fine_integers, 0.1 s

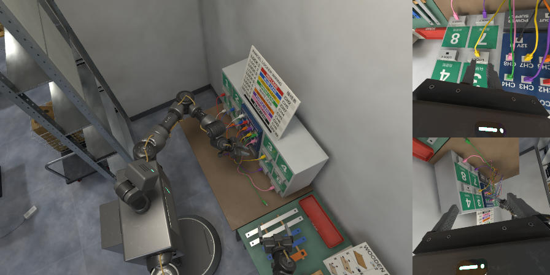R 540 -171 400, 18 80 -57, -98 22 0, 110. L 572 266 320, 70 -13 -71, 18 98 0, 25. Base. Camera 308 -339 1643, 5 50 -86, 96 -26 -10
54038,-17098,39971,-14256,17861,7447,11000,57167,26617,31987,2203,23467,-853,2457,0,0,0

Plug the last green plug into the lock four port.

54043,-17124,39949,-14255,17856,7441,11000,55938,22324,29571,4147,23250,-1660,2483,-21,0,4
